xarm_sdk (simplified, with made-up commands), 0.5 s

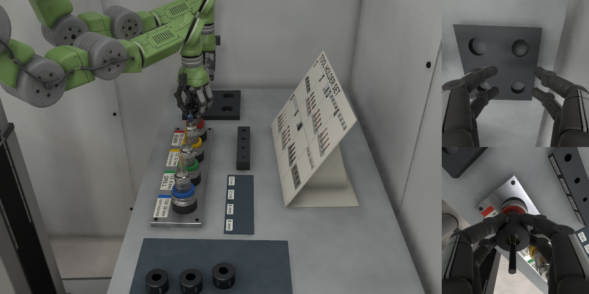R 452 246 123, 1 1 -100, 78 -63 0, 17, tips 20 -19 144, 18 14 145, -18 23 147, -18 -29 146. L 484 523 118, -1 0 -100, 6 100 0, 51, tips 18 34 147, 18 -34 147, -18 -34 147, -18 34 146. Base. Camera 532 -1003 812, 0 83 -55, 100 -1 -3
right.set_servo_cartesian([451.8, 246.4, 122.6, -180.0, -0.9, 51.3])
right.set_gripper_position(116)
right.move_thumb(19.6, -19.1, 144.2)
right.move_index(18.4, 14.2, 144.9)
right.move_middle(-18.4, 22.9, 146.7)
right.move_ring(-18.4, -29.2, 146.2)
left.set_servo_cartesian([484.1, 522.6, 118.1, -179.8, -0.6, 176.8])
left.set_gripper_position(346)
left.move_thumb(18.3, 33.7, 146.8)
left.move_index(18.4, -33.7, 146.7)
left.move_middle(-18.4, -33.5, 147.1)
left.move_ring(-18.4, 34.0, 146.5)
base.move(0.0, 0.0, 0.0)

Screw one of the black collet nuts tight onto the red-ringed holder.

right.set_servo_cartesian([450.9, 246.4, 123.7, -180.1, -0.7, 48.7])
right.set_gripper_position(3)
right.move_thumb(17.9, 0.7, 134.8)
right.move_index(18.4, -19.1, 125.3)
right.move_middle(-17.4, -18.8, 124.4)
right.move_ring(-17.4, 11.1, 128.2)
left.set_servo_cartesian([483.4, 522.3, 118.8, -179.8, -0.5, 176.8])
left.set_gripper_position(347)
left.move_index(18.4, -33.8, 146.6)
left.move_middle(-18.4, -33.8, 147.1)
left.move_ring(-18.4, 34.1, 146.8)
